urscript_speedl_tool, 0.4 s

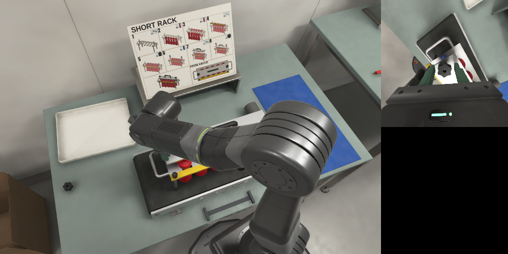R -62 791 375, 0 100 0, 15 0 99, 47. Base. Camera 1082, 1 87 50, 100 -1 0

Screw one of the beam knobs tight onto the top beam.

speedl(in_tool([-0.001, -0.001, 0.002, 0.00, 0.00, -1.57]), a=5)
rq_move(145)
set_base([0.000, 0.000, 0.000])
